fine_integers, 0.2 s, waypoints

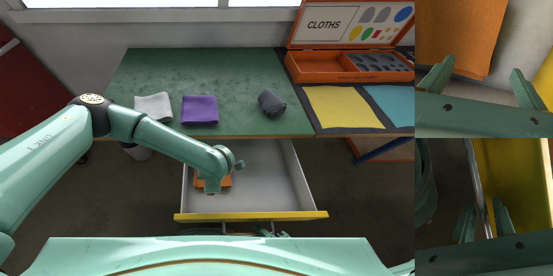R 170 -164 706, 56 38 -73, 79 1 61, 26. L 336 -8 736, 11 6 -99, -99 0 -11, 81. Base. Head 0 57. Camera 169 0 1279, 54 0 -84, 0 -100 0
17010,-16383,70563,17984,20911,10494,2581,33576,-793,73638,-21375,21417,-537,8142,0,0,0,9,9990

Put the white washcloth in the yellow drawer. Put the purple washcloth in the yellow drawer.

14965,-17938,72194,18144,21088,11294,2581,33579,-796,73637,-21375,21415,-537,8142,-62,-1,0,37,9974
